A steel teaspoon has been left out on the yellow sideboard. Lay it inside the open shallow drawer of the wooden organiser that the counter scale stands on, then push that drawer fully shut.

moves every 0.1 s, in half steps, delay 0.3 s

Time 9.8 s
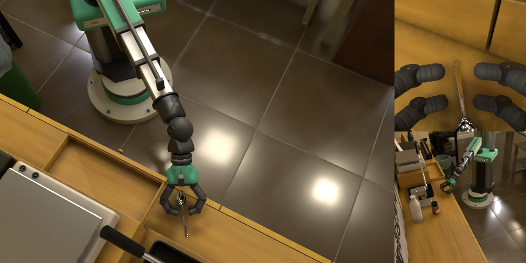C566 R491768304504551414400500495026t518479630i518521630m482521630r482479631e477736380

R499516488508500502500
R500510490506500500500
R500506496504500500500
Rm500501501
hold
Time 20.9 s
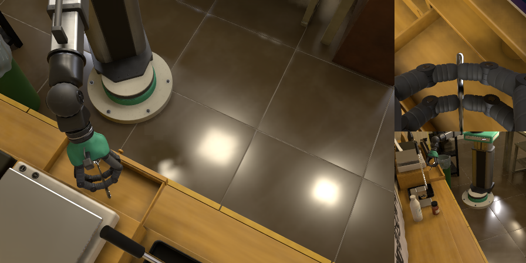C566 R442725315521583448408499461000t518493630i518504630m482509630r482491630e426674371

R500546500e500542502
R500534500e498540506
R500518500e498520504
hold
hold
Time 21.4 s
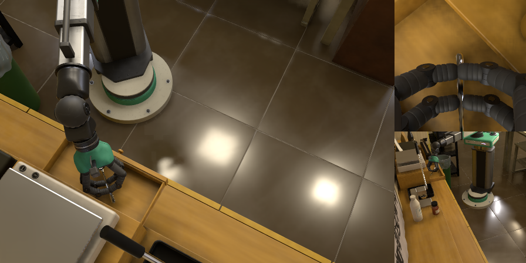C566 R442738315521583449408499461000t518493630i518504630m482509630r482491630e426687371

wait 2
Rr500508496
Rt500501498i500497497m500496497r500504497
Rt500495500i500506500m500503499r500497499
Rt500491501i500513500m500507500r500492500
Rt500492502i500513501m500508501r500492501
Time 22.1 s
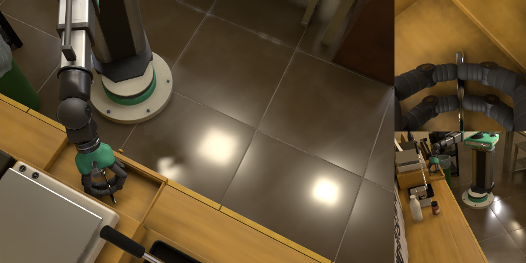C566 R442741315521583448408499461000t518492630i518504630m482509630r482491630e426690371

Rt500495501i500509501
Rt500498500
Rm500501500
hold
hold
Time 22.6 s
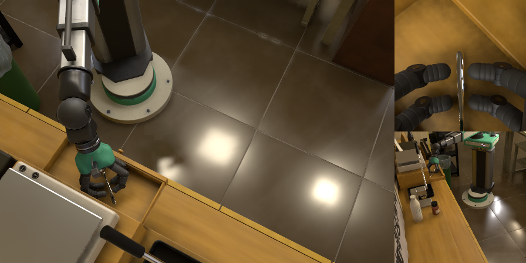C566 R442741315521583448408499461017t518483631i518516630m482516630r482484630e426690371

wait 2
R500496500498500498500
R500484504488500495500
R500468508478502491500
R505456514469506487500
R513452517469514485500
R529468529480528491500
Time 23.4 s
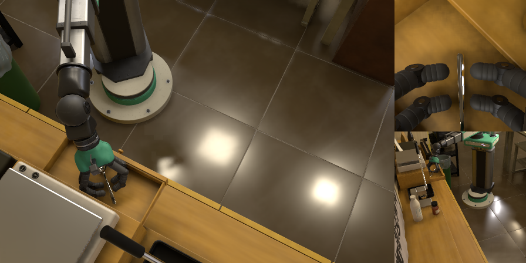C566 R442737315524577441408500462019t518483631i518517630m482517630r482483631e425690376

R542490536494540498500
R546502536500544500500
R544504534502546500500
R546502536500546502500
R546498536498546502500
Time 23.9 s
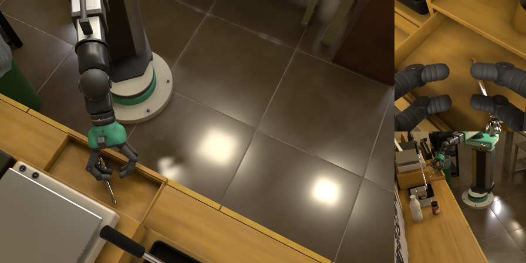C566 R449730322512566426401500485019t518483631i518517631m482517630r482483631e434690390

R544494536496548502500
R544494536496546500500
R542508536504540498500
R534522534514530493500
R523532527520516491500
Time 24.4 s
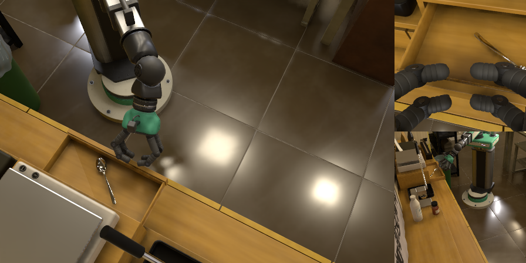C566 R462730333475565428405500532019t518483631i518517631m482517630r482483631e466690399

R511534518522506489500
R504522508516500491500
hold
R500502500
hold
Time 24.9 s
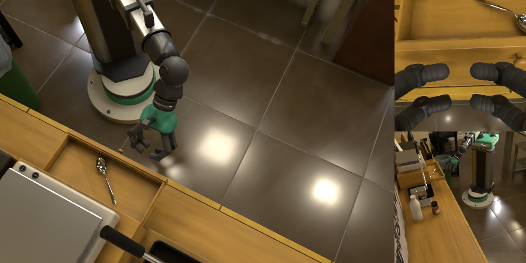C566 R467736339470576442411500546019t518483631i518517631m482517630r482483631e473690397

hold
R500512498e502512500
R500528498e502528500
R500538500e502538500
R500538500e502538502
R500528500e502528500
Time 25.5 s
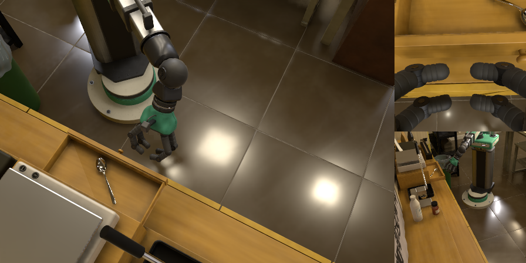C566 R467739339471577443411500546019t518483631i518517631m482517630r482483631e473690396

hold
hold
R493498486
R487498473
R480500465500500502500
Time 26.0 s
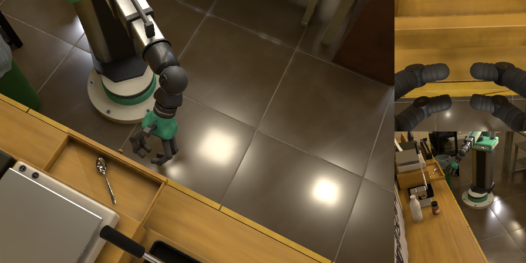C566 R467745339471577443411500546019t518483631i518517631m482517630r482483631e473698396

R478500461
R478500455
R476500449
R471500443
R467500437
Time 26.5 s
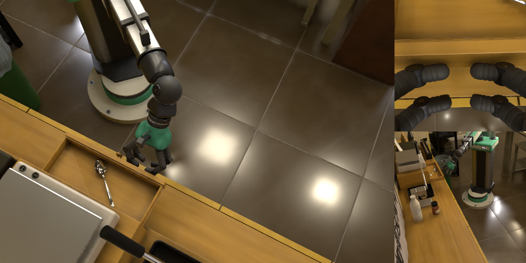C566 R463745331470577443411500546019t518483631i518517631m482517630r482483631e470698390

R467500435
R469500437
R473500445
R476500455
R482498465
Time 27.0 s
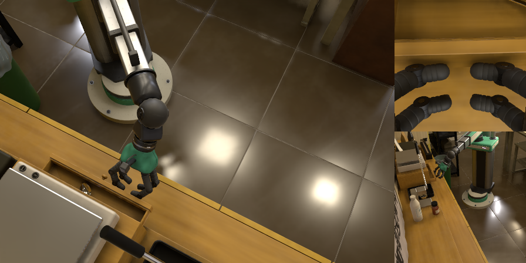C566 R453745313471577443411500546018t518483630i518517631m482517630r482483631e463698371

R485500473
R489500478
R491500482
hold
R496500492498500500500
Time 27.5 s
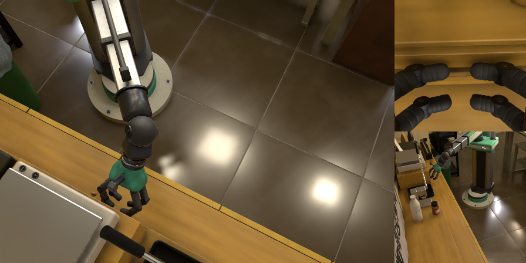C566 R448745304470577443411499546019t518483631i518517631m482517630r482483631e459698363

Ri500500501
R496500492t500499501
R498500496t500494501i500505501m500504500r500496500
R511498522498500500500t500484502i500515501m500513500r500487500
R528496553496500502500t500476506i500528510m500520509r500479509
R540494578t500480513i500524515m500521515r500479515
R542494584496500502500t500480513i500521512m500522513r500478513
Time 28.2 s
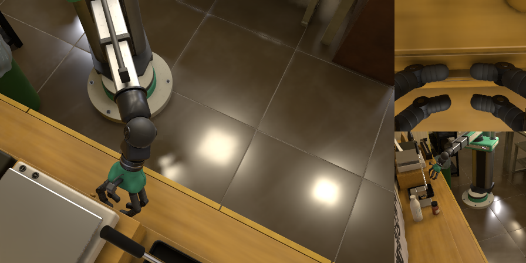C566 R449745305471576442411500546029t518477631i518522631m482521631r482479631e459698364

R542494584494500502500t500479509i500523507m500526507r500474507
R540494580496500502500t500478504i500521503m500525503r500476503
R533494567498500502500t500484501i500515501m500517501
R526496549498500502500r500492500
R515500527
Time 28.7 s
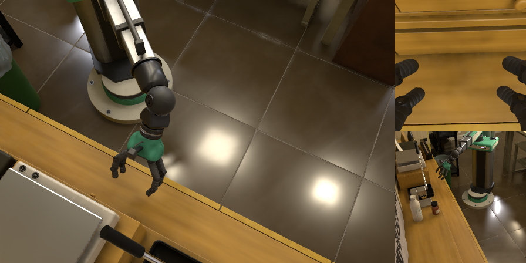C566 R460743327469573439411500545104t518441647i518561647m482559647r482441647e469698387

R504500508
hold
hold
hold
hold
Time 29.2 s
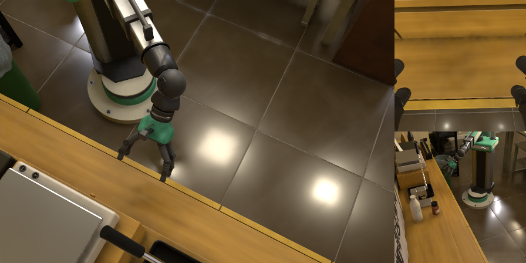C566 R464742334468572438411499546119t518433647i518567647m482567647r482433647e472698394

hold
hold
hold
hold
hold
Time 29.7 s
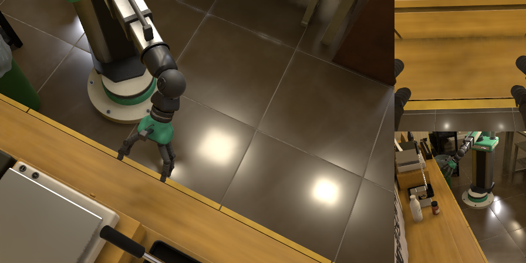C566 R464742334468572438411499545119t518432647i518567647m482567647r482433647e472698394

hold
hold
hold
hold
hold
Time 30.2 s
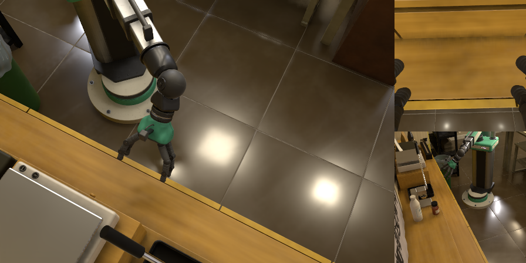C566 R464742334468572438411499545119t518432647i518567647m482567647r482433647e472698394

done
